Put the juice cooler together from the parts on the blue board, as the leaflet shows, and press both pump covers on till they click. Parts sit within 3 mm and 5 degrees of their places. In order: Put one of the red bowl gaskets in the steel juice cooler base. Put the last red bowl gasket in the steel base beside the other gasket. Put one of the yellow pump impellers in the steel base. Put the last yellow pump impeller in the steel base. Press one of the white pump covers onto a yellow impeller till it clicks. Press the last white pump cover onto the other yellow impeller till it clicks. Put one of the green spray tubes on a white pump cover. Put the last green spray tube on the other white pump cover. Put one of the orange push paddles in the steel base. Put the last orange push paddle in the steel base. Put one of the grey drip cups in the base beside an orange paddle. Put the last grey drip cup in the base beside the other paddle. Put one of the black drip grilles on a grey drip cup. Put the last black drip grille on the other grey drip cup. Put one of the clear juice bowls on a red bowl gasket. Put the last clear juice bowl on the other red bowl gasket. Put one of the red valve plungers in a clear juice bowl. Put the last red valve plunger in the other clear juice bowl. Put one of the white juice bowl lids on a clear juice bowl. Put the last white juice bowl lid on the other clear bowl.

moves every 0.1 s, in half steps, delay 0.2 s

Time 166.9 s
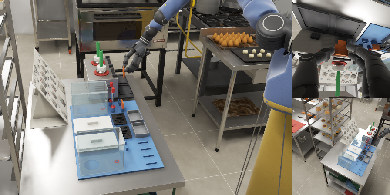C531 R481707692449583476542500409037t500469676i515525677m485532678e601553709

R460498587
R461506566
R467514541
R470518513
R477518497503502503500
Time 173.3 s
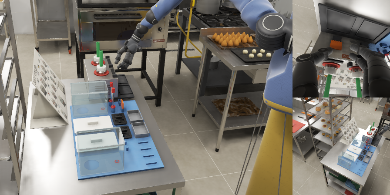C531 R473711704451585480543504410051t500462676i515536678m485536678e593556707

R535480398503500489500
R535484398504500490500
R533488397506498489500i500501500m500501500
R529492396504498487500
R523498393504500484500i500501500
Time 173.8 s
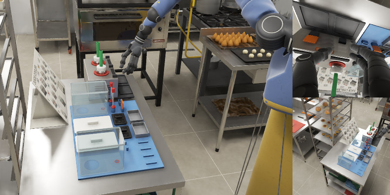C531 R482706677459590484543504410053t500462676i515536678m485537678e590544700

R518506393506500486500
R509514393504498487500t500499500i500501500e437518470
R504518393504498487500e432530471
R499524394504500487500
R498528398506500489500
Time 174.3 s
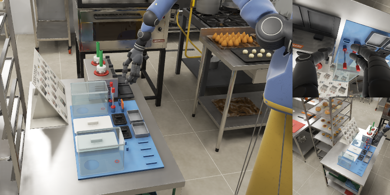C531 R486709649470595488544503410054t500461676i515537678m485537678e576544692

R496532411504500490500
R496536431504500493500
R499536456501500496500
R502532482
R503522497500500500500
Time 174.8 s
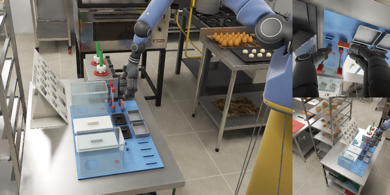C531 R484719628478597492544502410054t500461676i515538678m485537678e560553684

R503508503
hold
hold
hold
hold
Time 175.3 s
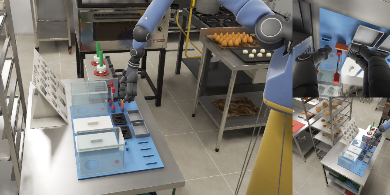C531 R484722628478597492544502410054t500461676i515538678m485537678e558556684

hold
R503496503
hold
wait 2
R503512497t500502500i500499500m500498500
R503530497t500505499i500497499m500496499
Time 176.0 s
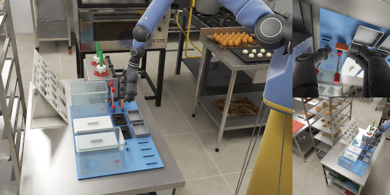C531 R484722628478597492544502410054t500461676i515538678m485537678e558555684

R503534497t500502500i500499500m500498500
R503528500t500499500m500501500
R504514499
R503502500
hold
